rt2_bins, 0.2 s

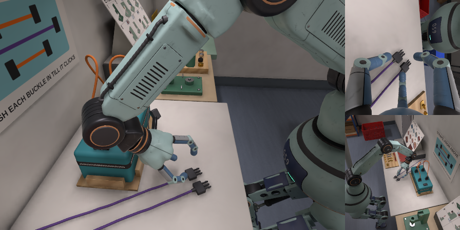R 377 97 67, -59 -31 -74, -73 61 33, 56, tips 0 -36 147, 31 18 147, -31 18 146. Base. Camera 374 465 499, 6 -79 -61, -100 -7 0

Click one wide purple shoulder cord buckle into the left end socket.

0 129 128 115 128 133 128 154 128 128 128 128 128 128 128 128 128 128 128 128
